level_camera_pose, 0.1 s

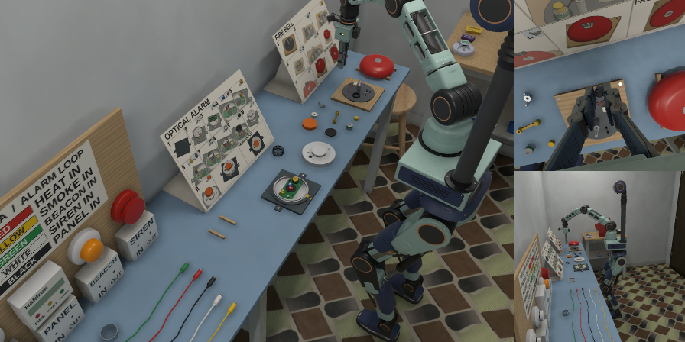R 343 1136 1736, 0 100 1, 50 -1 87, 14. Base. Camera 2046, 0 71 70, 100 1 0
R586784684500600501550499587014 B500500500

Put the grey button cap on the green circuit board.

R585783669500600500550500587008
